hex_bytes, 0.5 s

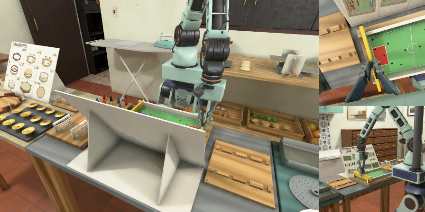R 175 400 548, 0 100 0, -90 0 43, 9. Base. Camera 1296, 1 50 86, 100 -1 0

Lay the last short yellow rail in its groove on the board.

8007FB838800800800FFD800800800
